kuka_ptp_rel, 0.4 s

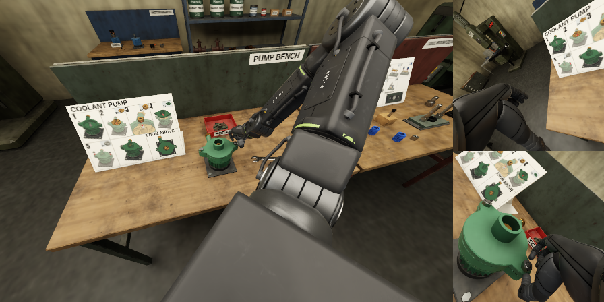R joints 0 124 -56 128 -12 -24 137, 337 -489 118, 7 -3 -100, 94 -33 7, 15, tips 11 20 90, 14 60 92, 6 37 58, -8 34 52, -18 32 47. L joints 104 37 -91 105 68 -81 69, 559 102 305, 0 0 -100, -100 0 0, 81, tips 13 10 103, 18 -89 104, 3 -90 105, -11 -90 102, -24 -88 86. Torso joints 750. Base. Head -56 48. Camera 98 -67 599, 38 -56 -74, -83 -56 0

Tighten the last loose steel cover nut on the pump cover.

R: PTP_REL {A1 1.90, A2 5.72, A3 0.05, A4 2.60, A5 2.25, A6 2.97, A7 0.63}
R: GRIP(28.4)
R: SET_thumb({thumb_x -0.1, thumb_y -10.2, thumb_z 1.1})
R: SET_index({index_x -1.5, index_y 9.8, index_z 0.6})
R: SET_middle({middle_x 0.0, middle_y 0.0, middle_z 1.9})
R: SET_ring({ring_x 0.1, ring_y -0.3, ring_z 1.3})
R: SET_little({little_x -0.4, little_y 0.2, little_z 2.2})
L: PTP_REL {A1 -0.02, A2 0.05, A3 0.00, A4 0.01, A5 0.00, A6 0.04, A7 -0.03}
